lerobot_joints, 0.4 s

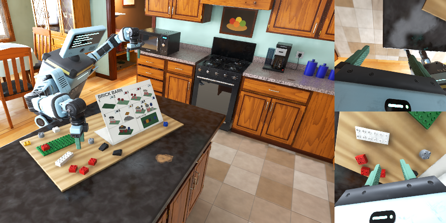R joints -43 108 81 58 90 -102 -27, 472 -661 98, 0 0 -100, -22 98 0, 54. L joints 162 47 -104 87 -59 110 14, 471 302 293, 0 0 -100, -47 -88 0, 110. Torso joints 405. Base. Camera 1017 -1569 831, -11 88 -47, 98 16 7
{"right_j1.pos": -43.4, "right_j2.pos": 107.9, "right_j3.pos": 80.7, "right_j4.pos": 58.5, "right_j5.pos": 90.2, "right_j6.pos": -101.5, "right_j7.pos": -26.5, "right_grip.pos": 49, "left_j1.pos": 162.3, "left_j2.pos": 46.5, "left_j3.pos": -104.4, "left_j4.pos": 87.2, "left_j5.pos": -59.4, "left_j6.pos": 110.5, "left_j7.pos": 14.4, "left_grip.pos": 100, "t1.pos": 404.8, "forward.pos": 0.0, "left.pos": 0.0, "turn_left.pos": 0.0}

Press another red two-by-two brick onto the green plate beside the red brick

{"right_j1.pos": -43.6, "right_j2.pos": 108.1, "right_j3.pos": 80.6, "right_j4.pos": 57.9, "right_j5.pos": 90.3, "right_j6.pos": -101.3, "right_j7.pos": -27.0, "right_grip.pos": 49, "left_j1.pos": 162.3, "left_j2.pos": 46.2, "left_j3.pos": -104.4, "left_j4.pos": 87.1, "left_j5.pos": -59.3, "left_j6.pos": 110.5, "left_j7.pos": 14.6, "left_grip.pos": 100, "t1.pos": 404.8, "forward.pos": 6.1, "left.pos": -17.7, "turn_left.pos": -0.3}
